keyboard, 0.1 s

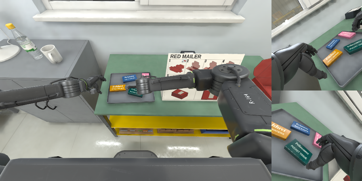R 34 516 388, -3 99 10, 17 -9 98, 72, tips 13 -3 104, 18 82 105, 3 82 105, -10 82 102, -23 81 89. L -197 474 370, 26 95 18, -13 22 -97, 70, tips 12 2 104, 18 -81 105, 3 -81 106, -10 -81 102, -23 -82 89. Base. Head 0 54. Camera 1362, 0 81 58, 100 0 0

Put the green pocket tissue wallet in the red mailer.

R> a7 f14 w2 k1 e1 x1 L> f2 w4 k1 q1 j1
